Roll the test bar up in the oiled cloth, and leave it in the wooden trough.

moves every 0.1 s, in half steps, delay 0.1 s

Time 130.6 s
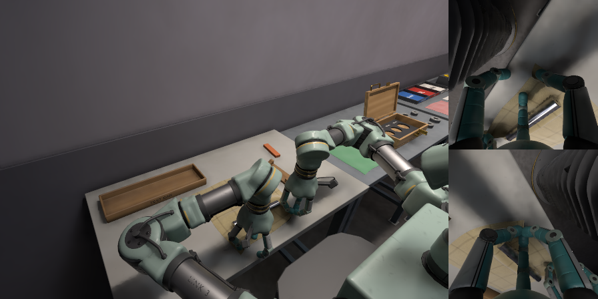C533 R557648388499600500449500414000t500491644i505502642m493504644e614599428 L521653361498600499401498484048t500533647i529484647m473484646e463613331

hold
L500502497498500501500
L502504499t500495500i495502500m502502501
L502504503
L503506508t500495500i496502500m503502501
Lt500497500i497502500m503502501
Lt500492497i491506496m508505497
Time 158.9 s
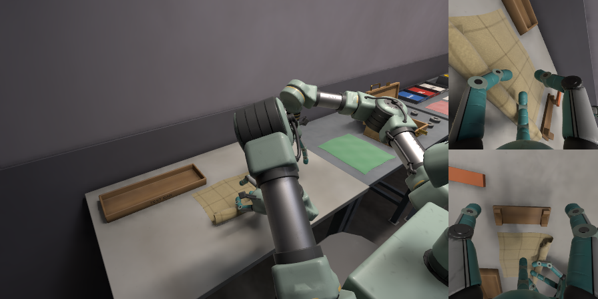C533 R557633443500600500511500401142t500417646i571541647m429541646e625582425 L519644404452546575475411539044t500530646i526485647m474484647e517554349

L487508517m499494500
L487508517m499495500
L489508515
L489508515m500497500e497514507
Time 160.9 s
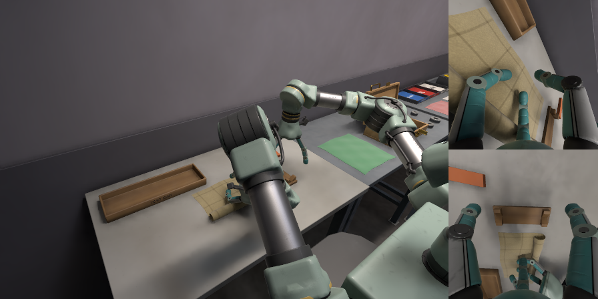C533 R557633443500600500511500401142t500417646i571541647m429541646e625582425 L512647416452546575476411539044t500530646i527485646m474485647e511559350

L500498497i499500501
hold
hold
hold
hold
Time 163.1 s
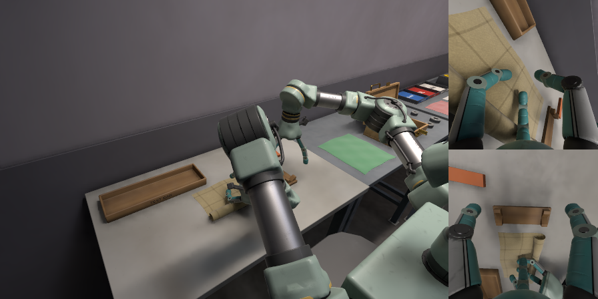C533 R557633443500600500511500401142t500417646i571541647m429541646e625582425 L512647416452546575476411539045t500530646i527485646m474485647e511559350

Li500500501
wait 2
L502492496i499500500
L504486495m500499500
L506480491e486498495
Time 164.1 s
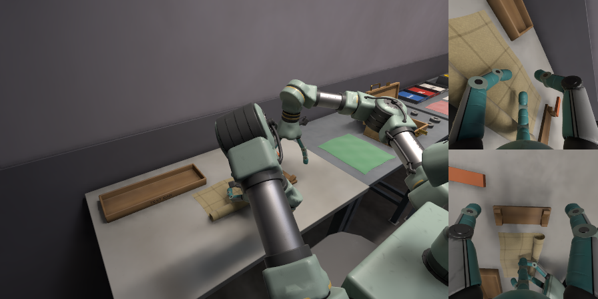C533 R557633443500600500511500401142t500417646i571541647m429541646e625582425 L513644415452546575476411539045t500530646i526485647m473484647e510557349

L512484476
L514488472
L516488471
L516492468
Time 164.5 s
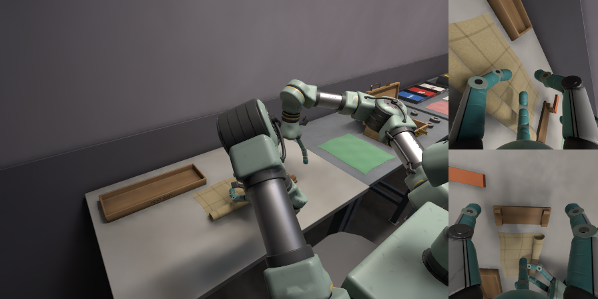C533 R557633443500600500511500401142t500417646i571541647m429541646e625582425 L515642411452546575476411539045t500530646i526485647m473485647e511555348

L515492469
L515496469
L514498472
L516500474
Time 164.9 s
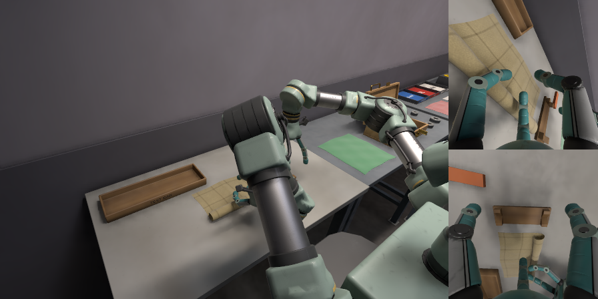C533 R557633443500600500511500401142t500417646i571541647m429541646e625582425 L517641407452546575476411539045t500530646i526485647m473485647e513553347

L514498478
L511498482
L508500484
hold
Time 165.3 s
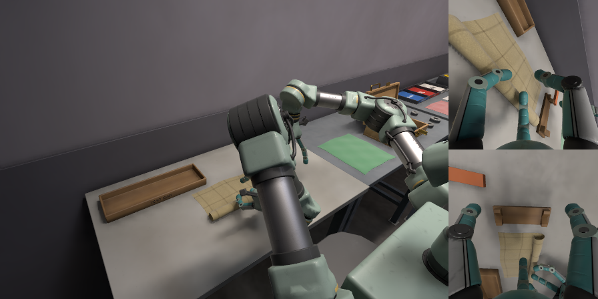C533 R557633443500600500511500401142t500417646i571541647m429541646e625582425 L520641403452546575476411539045t500530646i526485647m473485647e515553348

hold
hold
hold
L499504498
L499508498
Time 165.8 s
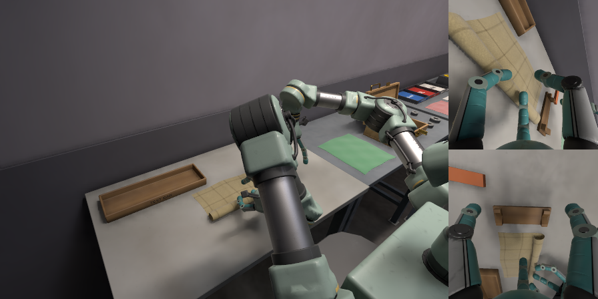C533 R557633443500600500511500401142t500417646i571541647m429541646e625582425 L521641402452546575476411539045t500530646i526485647m473485647e516553348

L498512501
L500510500
L499508498
L499504498e504506505
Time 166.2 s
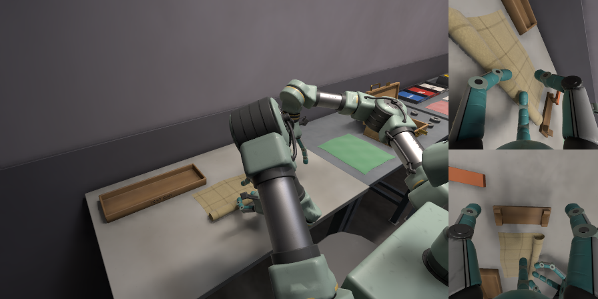C533 R557633443500600500511500401142t500417646i571541647m429541646e625582425 L520644403452546575476411539045t500530646i526485647m473485647e516554349

L497502502
L495498506
L493498510
L489498513i500499499m501499500
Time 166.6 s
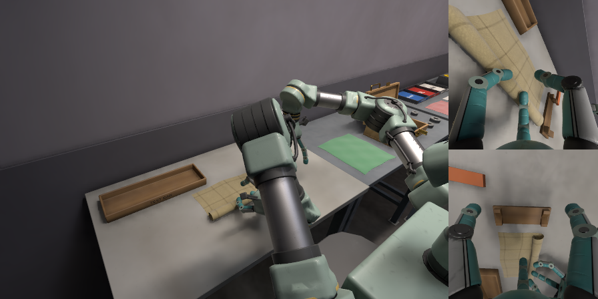C533 R557633443500600500511500401142t500417646i571541647m429541646e625582425 L520644403452546575476411539044t500530646i526486647m474486647e517555350

L489498513
L489498515
L489498515i501498500m500498500
L487500517
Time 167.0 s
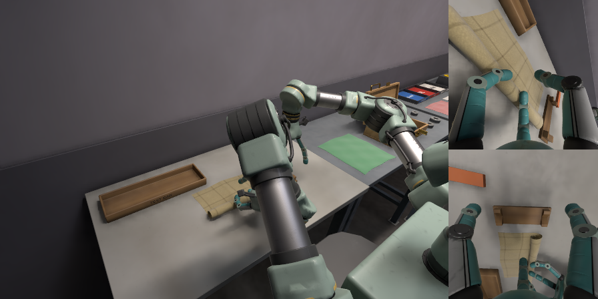C533 R557633443500600500511500401142t500417646i571541647m429541646e625582425 L518644406452546575476411539043t500530646i526485646m474486646e515555349

L488500514
L489502515m500498500
L489502515i500498501
L486502515m499497501e490508503
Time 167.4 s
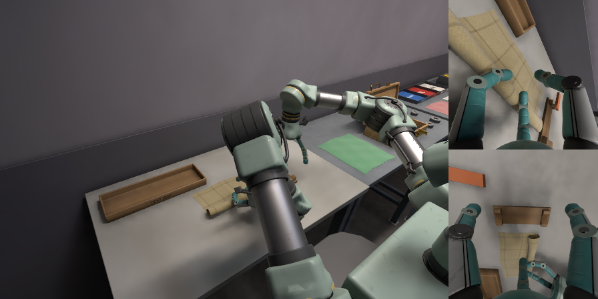C533 R557633443500600500511500401142t500417646i571541647m429541646e625582425 L516644409452546575476411539043t500530646i526486646m474486646e512556349

L486502515i500497501
L486504515m499496501
L486504515i500496501m499495501
L487506517
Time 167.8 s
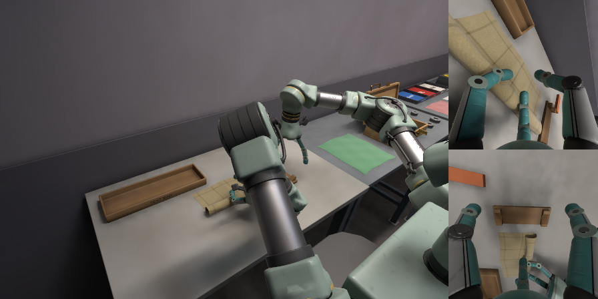C533 R557633443500600500511500401142t500417646i571541647m429541646e625582425 L514644412452546575476411539043t500530646i526487646m474487646e511557349

L489508515i501495501
L489508515m500494500
L491508514
L489508515i501494500
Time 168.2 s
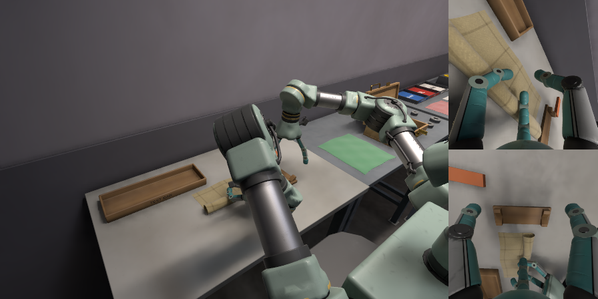C533 R557633443500600500511500401142t500417646i571541647m429541646e625582425 L512644415452546575476411539043t500530646i526487647m474487647e509558349

L490508517m500493501
L490508517i500493500
L489506515m499493501
L488506514i500494501e496512505
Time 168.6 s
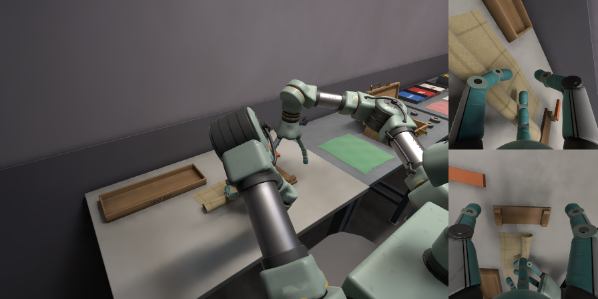C533 R557633443500600500511500401142t500417646i571541647m429541646e625582426 L510645419452546575476411539044t500530646i527485646m474485647e507560350

L488506514m499493500
L489506515
L489508515
L489508513m499495500
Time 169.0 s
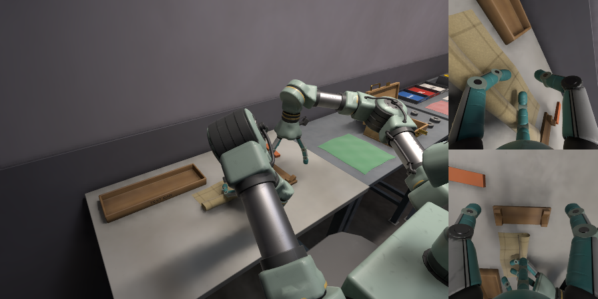C533 R557633443500600500511500401142t500417646i571541647m429541646e625582425 L508645422452546575475411539046t500530646i527483647m474484647e506560350

L489508513i499497500
L489508515m499496500
L487508517i499498499m500497500
L489506515
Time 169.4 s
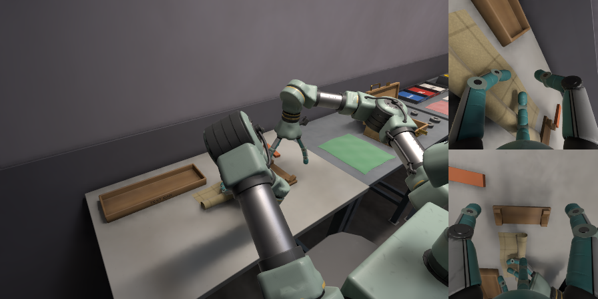C533 R557633443500600500511500401142t500417646i571541647m429541646e625582425 L507646425453546575475411539046t500530646i526483647m474483647e505562350

Li499499499
L495504504i500499500m500498501
hold
Li500499500m500499500
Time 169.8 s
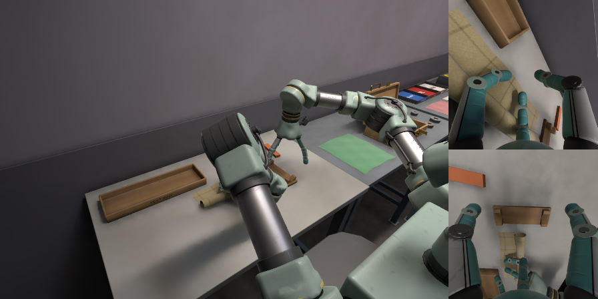C533 R557633443500600500511500401142t500417646i571541647m429541646e625582425 L505646426453547575475412539046t500530646i526484646m473483647e503563350

Li500499500
Lm501500499
L499502496i500500501
L499496496
L501490494m500499500
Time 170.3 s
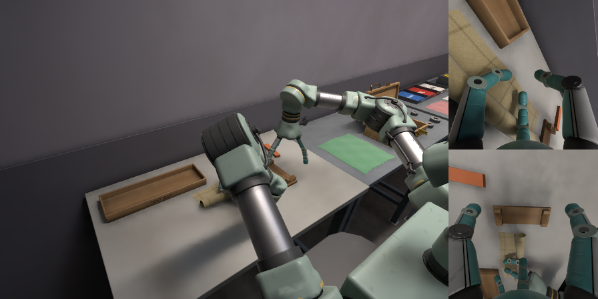C533 R557633443500600500511500401142t500417646i571541647m429541646e625582425 L505646426453547575475412539045t500530646i526485647m474484646e503563350

L501484494m500499501
L504480492
L506478488i500501499m500501500
L507478483
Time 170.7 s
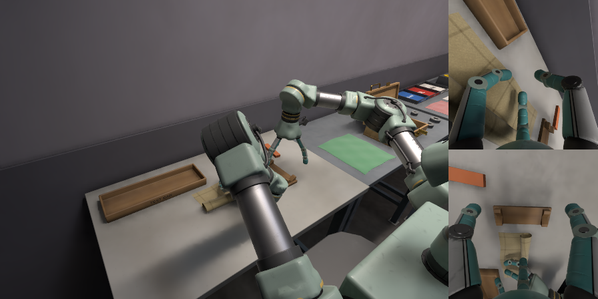C533 R557633443500600500511500401142t500417646i571541647m429541646e625582425 L506644426452546575476411539045t500530646i526484647m474483647e504561349

L509480479e507484493
L513482473m500501500
L516486471
L516490471
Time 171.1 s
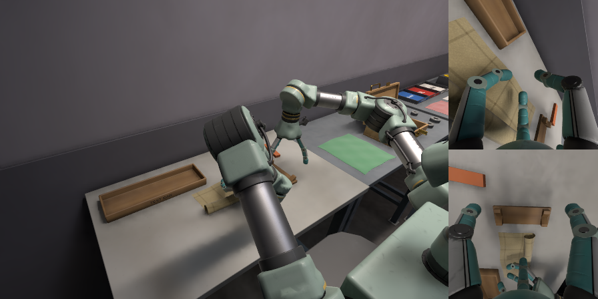C533 R557633443500600500511500401142t500417646i571541647m429541646e625582425 L507641423452546575476411539044t500530646i526485646m474485647e505558348

L517494473
L517498473
L516498474
L514498475
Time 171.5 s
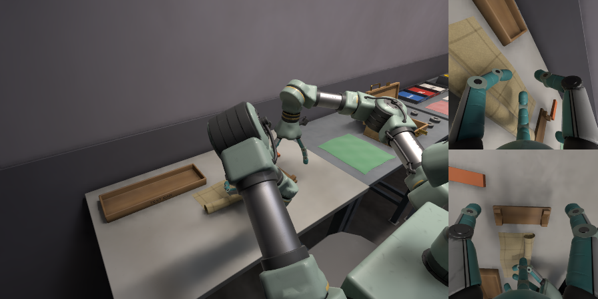C533 R557633443500600500511500401142t500417646i571541647m429541646e625582425 L510641418452546575476411539044t500530646i526485646m474485647e507556347

L512498479e511496502
L510500480
L510500483
L507498485
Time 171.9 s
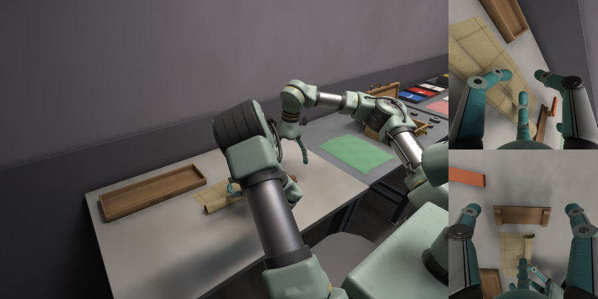C533 R557633443500600500511500401142t500417646i571541647m429541646e625582425 L513641415452546575476411539044t500530646i526485646m474485647e509555347

hold
hold
hold
L503500493
L505500489
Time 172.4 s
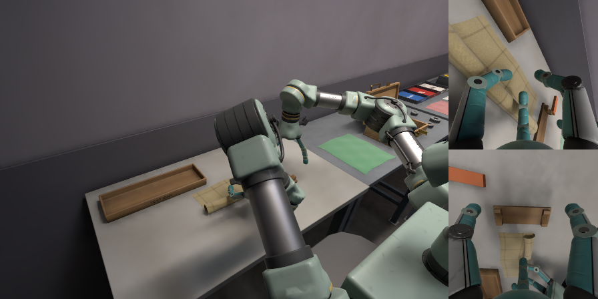C533 R557633443500600500511500401142t500417646i571541647m429541646e625582425 L513641414452546575476411539044t500530646i526485646m474485647e510555347

L510502483
L512502479
L514502478
L511500477
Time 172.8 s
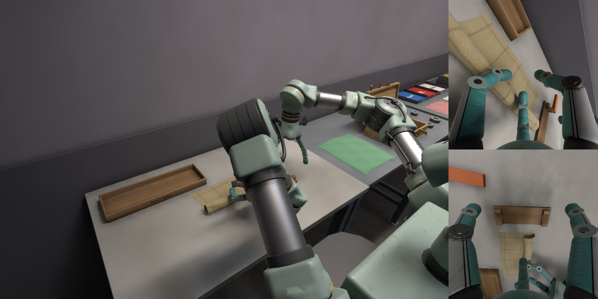C533 R557633443500600500511500401142t500417646i571541647m429541646e625582425 L515641412452546575476411539044t500530646i526485646m474485647e511555348

L510500480
L507500483
L505502489
L501506494
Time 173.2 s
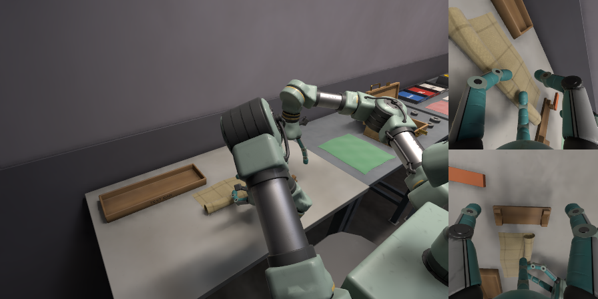C533 R557633443500600500511500401142t500417646i571541647m429541646e625582425 L517642409452546575476411539044t500530646i526485646m474485647e512554348

L499510498
L497510500
L497506502e500508507
L495502506
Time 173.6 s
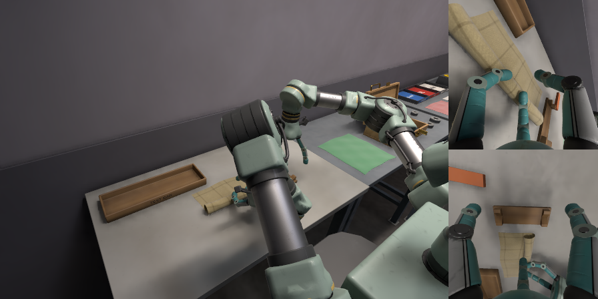C533 R557633443500600500511500401142t500417646i571541647m429541646e625582425 L516644409452546575476411539044t500530646i526485646m474485647e512556349

L493498510
L491498511
L489498513
L488498511m499499500
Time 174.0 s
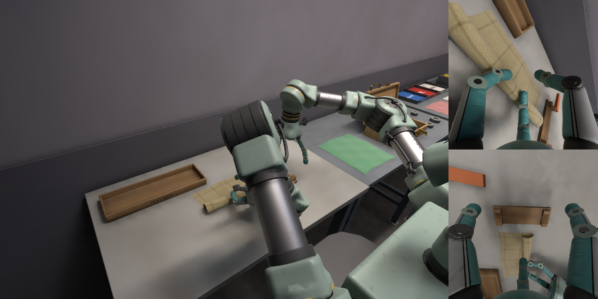C533 R557633443500600500511500401142t500417646i571541647m429541646e625582425 L515644411452546575476411539044t500530646i526485646m474486647e512556349

L488498514
L488498514i500499501m499498500
L488498514
L488498514
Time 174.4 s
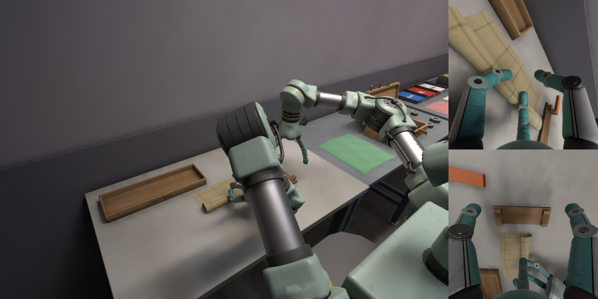C533 R557633443500600500511500401142t500417646i571541647m429541646e625582425 L513644414452546575476411539044t500530646i526485647m474485646e510557349

L489500515i500499500
L489502515
L489502515m500498500
L489502518e494512505
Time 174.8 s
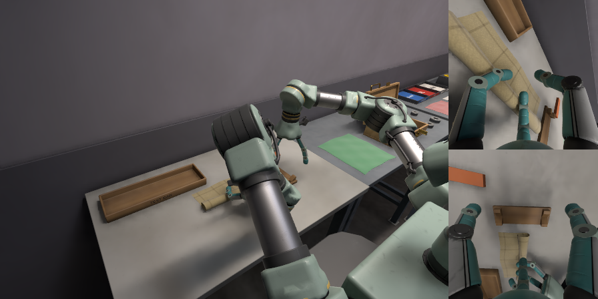C533 R557633443500600500511500401142t500417646i571541647m429541646e625582425 L511644417452546575476411539044t500530646i526486647m474486646e508558349

L489502518
L487504519i500498500
L487504517i500497500m500496501
L488506514
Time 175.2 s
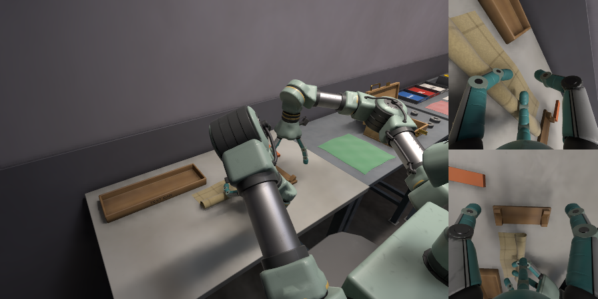C533 R557633443500600500511500401142t500417646i571541647m429541646e625582426 L510644420452546575476411539043t500530646i526487647m474487646e507559349

L491506514m500495501
L491506514i500496500
L490506517m500495501
L490508517i500495500
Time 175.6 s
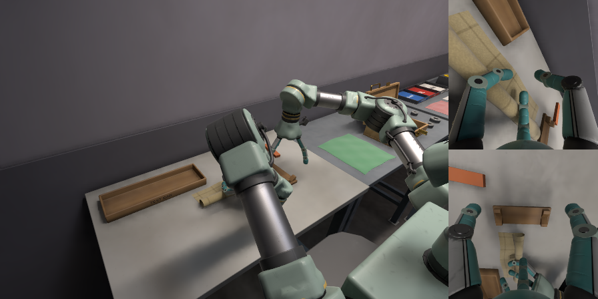C533 R557633443500600500511500401142t500417646i571541647m429541646e625582425 L508644423452546575476411539043t500530646i526486646m474486647e506560350

L490508517m499494500
L487508517m499495500
L488508514m499495500e495516506
L488506514i499495501
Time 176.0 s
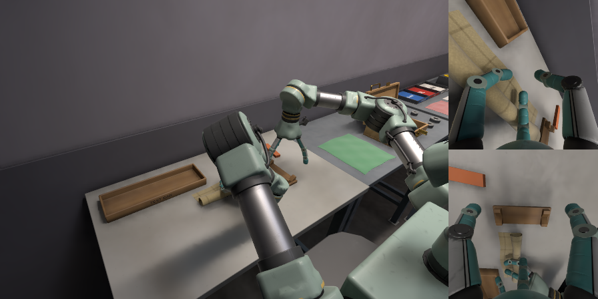C533 R557633443500600500511500401142t500417646i571541647m429541646e625582425 L506645427453546575476411539044t500530646i526486646m474485646e504563350

L489506513
L489506513m499495501
L488506514
L488506514
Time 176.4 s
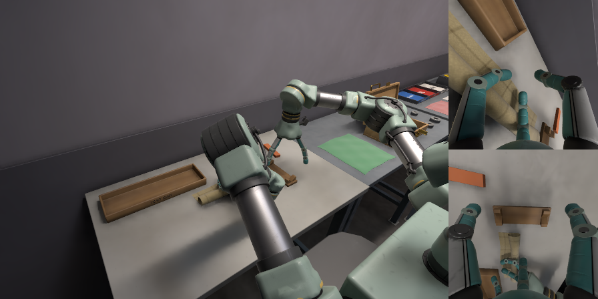C533 R557633443500600500511500401142t500417646i571541647m429541646e625582425 L504645429452546575476411539045t500530646i526484647m474484647e503563350

L487504517
L488504514i499497500
L488504514m500498499
L488506514i500499499m501499499
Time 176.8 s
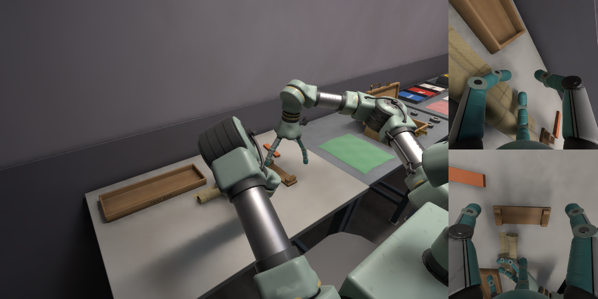C533 R557633443500600500511500401142t500417646i571541647m429541646e625582425 L502646432452546575476411539046t500530646i526483647m473482647e502565351

Le500514507
L495504504m501499500
Li501500500m501500500
hold
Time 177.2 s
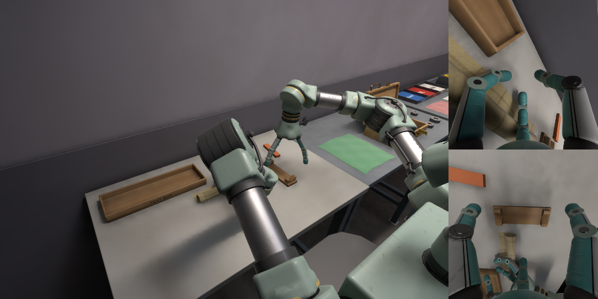C533 R557633443500600500511500401142t500417646i571541647m429541646e625582425 L501646434453546575475411539045t500530646i525484646m474484647e501566351

hold
L500500497
L499498498
L499494498i501500501m501499500
L499492498
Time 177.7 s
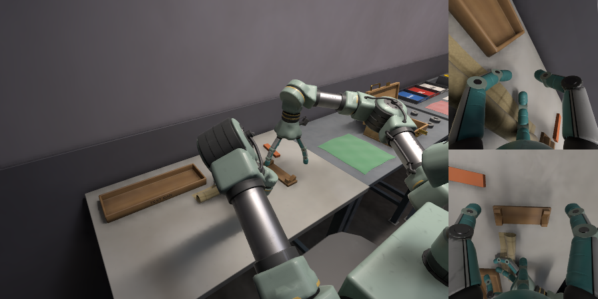C533 R557633443500600500511500401142t500417646i571541647m429541646e625582425 L501646434453546575475411539044t500530646i526484646m474484647e501566351

L499490498
L500486497m500501500
L502484496
L504482492
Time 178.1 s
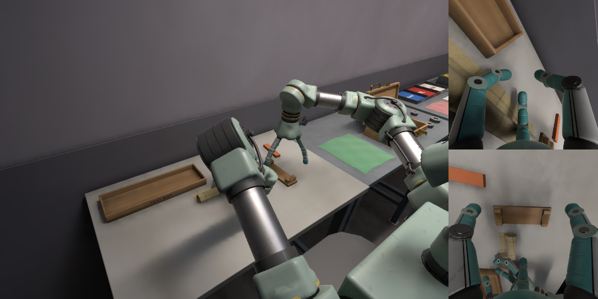C533 R557633443500600500511500401142t500417646i571541647m429541646e625582425 L500645434452546575476411539045t500530646i527484647m474484646e501566351

L505482489
L507482485i499501499
L507484483
L510486480
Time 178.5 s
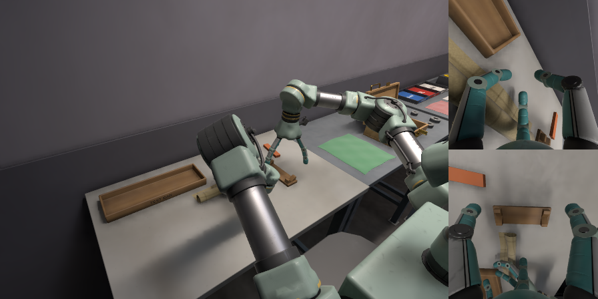C533 R557633443500600500511500401142t500417646i571541647m429541646e625582425 L501643433452546575476411539044t500530646i526485647m474485646e502564350

L511488475
L513490471e509486496
L516492468
L516492468
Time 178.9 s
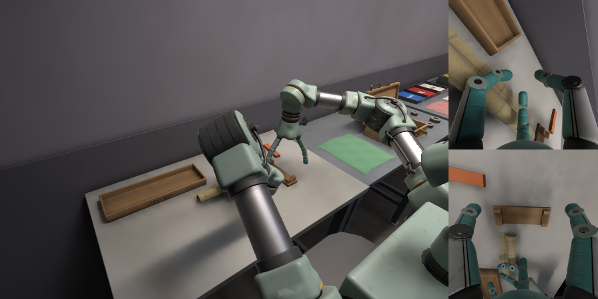C533 R557633443500600500511500401142t500417646i571541647m429541646e625582425 L504641429452546575476411539044t500530646i526485646m474485646e503560348

L516494468
L515496469
L514498472
L515500477
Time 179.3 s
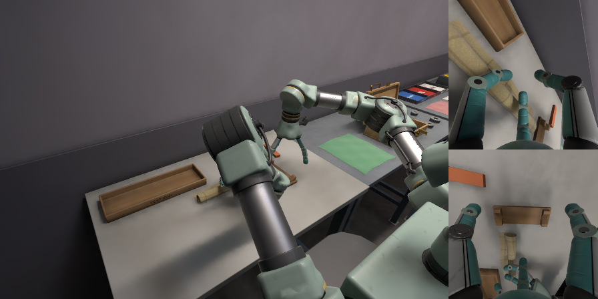C533 R557633443500600500511500401142t500417646i571541647m429541646e625582425 L506640424452546575476411539044t500530646i526485646m474485646e504558348

L513498481
L513498483
L508498487
hold
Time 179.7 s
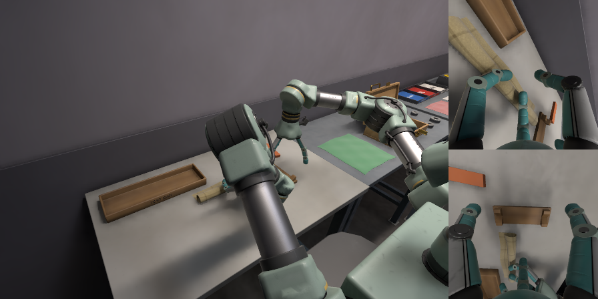C533 R557633443500600500511500401142t500417646i571541647m429541646e625582425 L509641422452546575476411539044t500530646i526485646m474485646e506557347

hold
hold
L499502498
L499508498
L499512498
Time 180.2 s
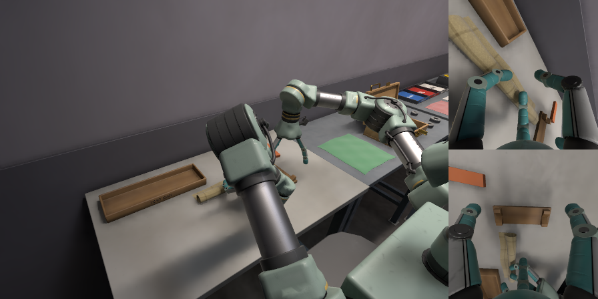C533 R557633443500600500511500401142t500417646i571541647m429541646e625582425 L509641421452546575476411539044t500530646i526485646m474485646e506557348

L502512499e504512509
L500508500
L500506500
L497502502
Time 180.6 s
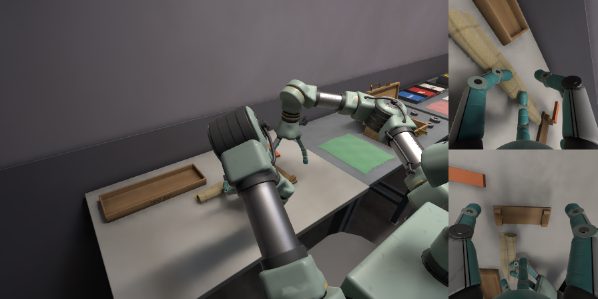C533 R557633443500600500511500401142t500417646i571541647m429541646e625582425 L509643422452546575476411539044t500530646i526485646m474485646e507559349

L494500505
L491498509
L491498511
L491498511m499499500
